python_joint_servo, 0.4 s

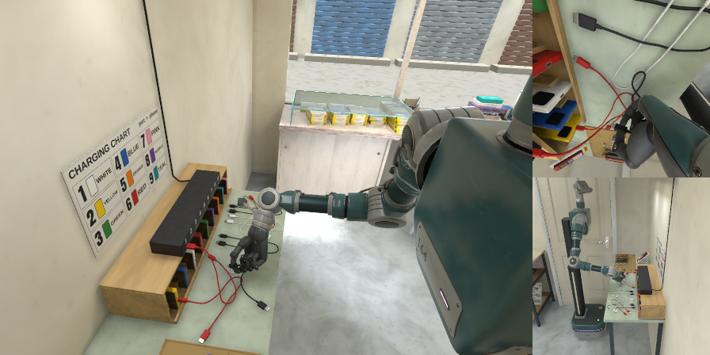R joints -9 34 8 87 83 -75 105, 430 -258 77, 47 87 -11, -19 -2 -98, 2, tips 18 34 106, 18 58 108, 7 45 65, -10 41 58, -21 41 53. Torso joints 904. Base. Camera 291 280 731, 9 -84 -54, -99 -12 3
arm.servo_j([-0.163, 0.595, 0.134, 1.513, 1.442, -1.313, 1.834])
arm.gripper.move(0.002)
arm.move_thumb(0.018, 0.034, 0.106)
arm.move_index(0.018, 0.058, 0.108)
arm.move_middle(0.007, 0.045, 0.065)
arm.move_ring(-0.010, 0.041, 0.058)
arm.move_little(-0.021, 0.041, 0.053)
torso.move(0.904)
base.move(0.000, 0.000, 0.000)

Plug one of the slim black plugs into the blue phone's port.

arm.servo_j([0.031, 0.545, 0.041, 1.335, 1.361, -1.265, 1.854])
arm.gripper.move(0.000)
arm.move_thumb(0.018, 0.040, 0.104)
arm.move_index(0.019, 0.053, 0.106)
arm.move_middle(0.007, 0.045, 0.064)
arm.move_ring(-0.011, 0.042, 0.057)
